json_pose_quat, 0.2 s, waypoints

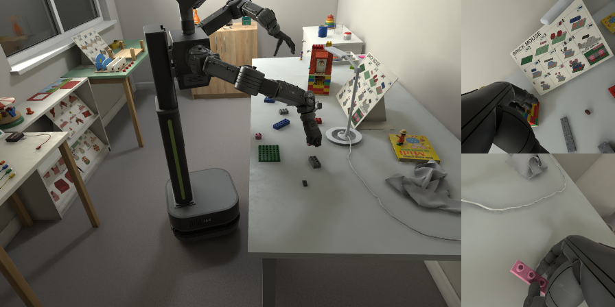R 486 -502 792, 1 15 -99, 10 -98 -15, 5, tips 14 26 90, 15 51 91, 5 36 58, -8 34 51, -18 34 46. L 516 -58 1070, 0 0 -100, -100 0 0, 81, tips 13 10 103, 18 -89 104, 3 -90 105, -11 -90 102, -24 -88 86. Base. Camera -93 -1553 1527, 16 82 -55, 97 -23 -6
{"right": {"position": [0.486, -0.502, 0.792], "rotation": [0.077, -0.996, -0.050, -0.011], "gripper": 0.005, "thumb": [0.014, 0.026, 0.090], "index": [0.015, 0.051, 0.091], "middle": [0.005, 0.036, 0.058], "ring": [-0.008, 0.034, 0.051], "little": [-0.018, 0.034, 0.046]}, "left": {"position": [0.516, -0.058, 1.070], "rotation": [0.000, 0.707, -0.707, -0.002], "gripper": 0.081, "thumb": [0.013, 0.010, 0.103], "index": [0.018, -0.089, 0.104], "middle": [0.003, -0.090, 0.105], "ring": [-0.011, -0.090, 0.102], "little": [-0.024, -0.088, 0.086]}, "base": [0.000, 0.000, 0.000]}

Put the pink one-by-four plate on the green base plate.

{"right": {"position": [0.459, -0.498, 0.792], "rotation": [0.084, -0.986, -0.146, -0.010], "gripper": 0.002, "thumb": [0.015, 0.028, 0.090], "index": [0.015, 0.049, 0.090], "ring": [-0.008, 0.034, 0.052]}}
